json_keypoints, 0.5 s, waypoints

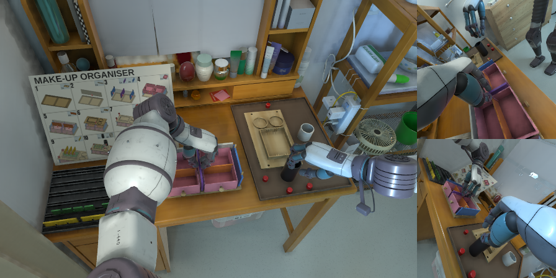R 526 -4 885, 39 8 -92, 80 47 38, 16, tips 21 40 153, 30 76 155, 6 77 154. L 678 249 835, 1 0 -100, 25 97 0, 4, tips 21 -44 153, 30 -68 154, 6 -69 154. Base. Camera 223 442 1605, 55 -26 -79, -39 -92 4
{"right": {"points": [479.9, -13.2, 994.9, 511.8, -12.2, 877.8, 540.5, 4.7, 891.3], "thumb": [21.2, 40.0, 153.4], "index": [29.9, 76.3, 154.6], "middle": [5.8, 76.6, 154.5]}, "left": {"points": [676.9, 249.6, 955.4, 680.9, 260.7, 835.4, 674.8, 237.6, 835.4], "thumb": [21.5, -44.2, 153.0], "index": [29.8, -68.5, 154.4], "middle": [6.2, -68.6, 154.4]}, "base": [0.0, 0.0, 0.000]}

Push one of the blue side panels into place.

{"left": {"points": [671.4, 231.6, 979.0, 677.9, 252.1, 859.0, 667.0, 210.3, 859.0], "thumb": [21.5, -34.3, 152.8], "index": [29.8, -80.8, 154.4], "middle": [6.2, -81.5, 153.8]}, "base": [0.0, 0.1, 0.000]}
